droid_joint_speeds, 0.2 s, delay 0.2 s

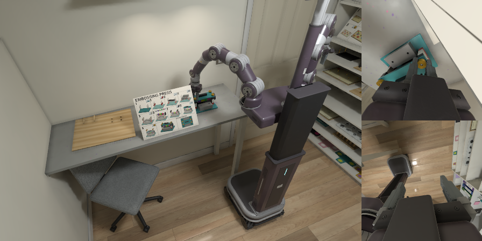R joints 59 -6 33 98 0 55 -59, 230 -469 328, 0 -1 -100, 0 -100 1, 94. L joints 25 42 24 78 0 35 113, 471 383 115, 0 0 -100, 66 75 0, 23. Torso joints 909. Base. Camera -842 918 1094, 73 -22 -65, -34 -94 -5

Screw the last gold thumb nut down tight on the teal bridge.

[0.00, 0.00, 0.00, 0.00, 0.00, 0.00, 0.00, 0.00, 0.00, 0.00, 0.00, -0.01, 0.00, 0.00, -0.96, 0.80, 0.000, 0.000, 0.000, 0.00]
